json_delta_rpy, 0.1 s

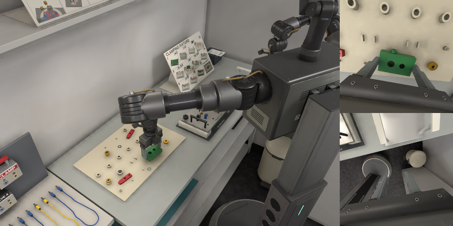R 428 -252 200, 0 0 -100, 50 -87 0, 44. L 331 514 45, 0 0 -100, 39 -92 0, 90. Base. Camera -552 832 1043, 70 -33 -63, -43 -90 0

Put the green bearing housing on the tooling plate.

{"left": {"position": {"x": 4.6, "y": -12.0, "z": 11.3}, "rotation": {"roll": 0.0, "pitch": -0.2, "yaw": -5.7}, "grip": 0.72}}
